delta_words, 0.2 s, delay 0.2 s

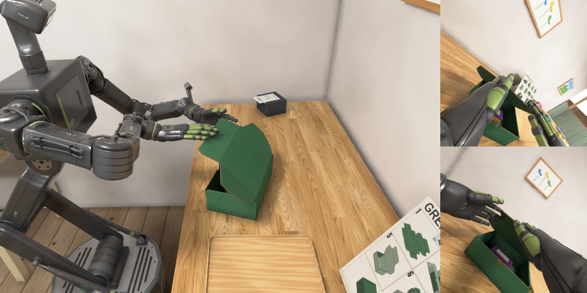R -111 586 893, 56 83 -2, 83 -56 -3, 29, tips 55 104 74, 27 143 97, 4 153 102, -18 145 97, -39 123 85. L -65 540 957, -4 0 -100, -100 -1 4, 29, tips 55 -104 75, 27 -143 97, 2 -151 105, -18 -145 97, -40 -123 85. Base. Camera 1543, -2 55 84, 100 5 0

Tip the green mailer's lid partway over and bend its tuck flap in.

R right 1 down 1 near 1 tipaway 0 close 1i500500500m500499500r500500500l499498503 L up 1 away 1 tipaway 0 open 3t500500501i500500500m505495490r500500500l500500499 B500500500
